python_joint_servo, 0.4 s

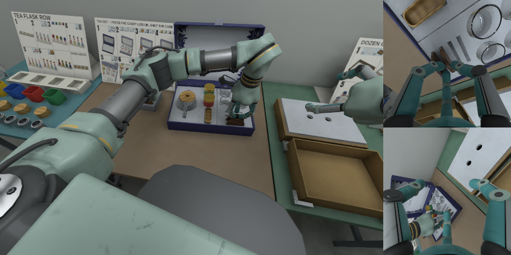R joints 122 56 -110 138 -147 80 61, 514 -210 248, 77 13 -63, -62 -8 -78, 95, tips 0 -56 147, 49 28 147, -48 28 147. L joints 84 12 -78 86 -144 125 45, 525 10 91, 5 2 -100, 96 27 5, 14, tips 0 17 147, 11 -8 146, -11 -8 146. Torso joints 292. Base. Head 22 52. Camera 96 26 519, 56 23 -79, 37 -93 0
right.servo_j([2.131, 0.977, -1.926, 2.402, -2.569, 1.394, 1.066])
right.gripper.move(0.095)
right.move_thumb(0.000, -0.056, 0.147)
right.move_index(0.049, 0.028, 0.147)
right.move_middle(-0.048, 0.028, 0.147)
left.servo_j([1.466, 0.202, -1.366, 1.507, -2.508, 2.177, 0.784])
left.gripper.move(0.014)
left.move_thumb(0.000, 0.017, 0.147)
left.move_index(0.011, -0.008, 0.146)
left.move_middle(-0.011, -0.008, 0.146)
torso.move(0.292)
base.move(0.000, 0.000, 0.000)
head.move(0.380, 0.915)

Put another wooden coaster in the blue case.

right.servo_j([2.131, 0.976, -1.926, 2.401, -2.569, 1.393, 1.066])
right.gripper.move(0.096)
right.move_index(0.048, 0.028, 0.147)
left.servo_j([1.536, 0.199, -1.359, 1.495, -2.467, 2.217, 0.762])
left.gripper.move(0.017)
left.move_index(0.014, -0.009, 0.146)
left.move_middle(-0.014, -0.008, 0.147)
head.move(0.382, 0.914)
